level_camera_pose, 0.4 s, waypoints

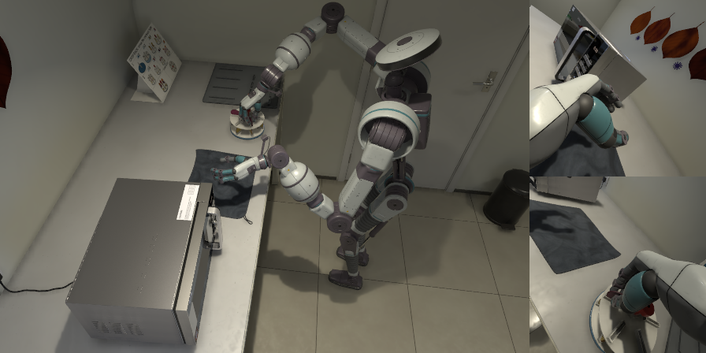R -49 1326 1619, 0 100 0, -94 0 -34, 3, tips 22 45 154, 34 68 155, 9 68 155. L -169 1248 1212, -90 26 36, 37 0 93, 56, tips 21 -20 153, 34 -96 154, 9 -96 154. Base. Camera 1439, 1 73 68, 100 -2 0
R488831655500600500406500466003t500500500i500500500m500500500 L458812553410526536537500593056t500500500i500500500m500500500 B500500500

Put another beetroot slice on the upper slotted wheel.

R488831655500600500406500466020t500490500i500511500m500510500 Lt500499500
